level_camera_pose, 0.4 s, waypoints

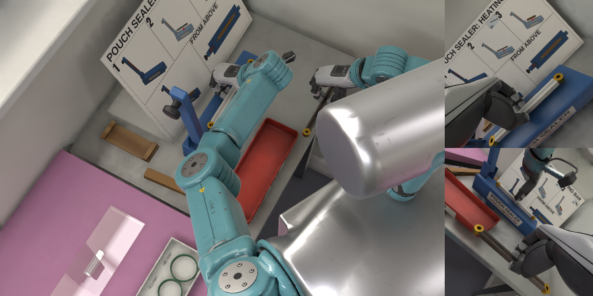R 236 1224 704, 0 100 0, -87 0 49, 9, tips 15 34 124, 20 58 126, 4 58 125. L 10 1212 710, 0 100 -1, 86 0 -52, 9, tips 16 -34 124, 22 -58 125, 5 -58 125. Base. Camera 1294, -1 91 42, 100 1 0
R559806426500600500413500549009t500500500i500500500m500500500 L503803428500600499586500448009t500500500i500500500m500500500 B500500500

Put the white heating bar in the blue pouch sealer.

R559806426500600500413500549000t501515495i500489496m500494498 L502804427500600499586500448000t501485494i499510496m500507497
